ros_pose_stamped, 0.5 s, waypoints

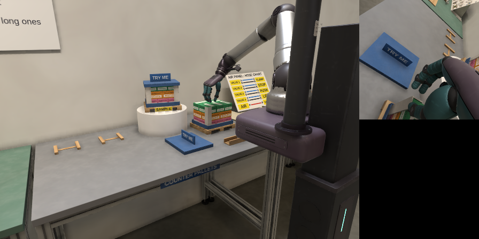R 546 -63 1020, 2 3 -100, 3 100 3, 22, tips 15 28 124, 24 65 125, 6 66 125, -10 41 66, -21 40 59. Base. Camera -390 695 1275, 82 -48 -29, -51 -86 -3
pose: {position: {x: 0.5460, y: -0.0626, z: 1.0199}, orientation: {x: 0.016, y: 1.000, z: 0.017, w: 0.011}}
gripper: {position: 0.0218}
thumb: {thumb_x: 0.0147, thumb_y: 0.0285, thumb_z: 0.1242}
index: {index_x: 0.0240, index_y: 0.0650, index_z: 0.1249}
middle: {middle_x: 0.0058, middle_y: 0.0655, middle_z: 0.1248}
ring: {ring_x: -0.0102, ring_y: 0.0407, ring_z: 0.0659}
little: {little_x: -0.0208, little_y: 0.0396, little_z: 0.0591}
base: {forward: 0.0000, left: 0.0000, turn_left: 0.000}

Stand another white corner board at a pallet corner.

pose: {position: {x: 0.4262, y: -0.1035, z: 1.0004}, orientation: {x: 0.002, y: 1.000, z: 0.000, w: 0.000}}
gripper: {position: 0.0217}
thumb: {thumb_x: 0.0148, thumb_y: 0.0282, thumb_z: 0.1242}
index: {index_x: 0.0234, index_y: 0.0649, index_z: 0.1248}
middle: {middle_x: 0.0058, middle_y: 0.0654, middle_z: 0.1248}
ring: {ring_x: -0.0102, ring_y: 0.0407, ring_z: 0.0660}
little: {little_x: -0.0204, little_y: 0.0397, little_z: 0.0587}
base: {forward: 0.0000, left: -0.0002, turn_left: 0.000}
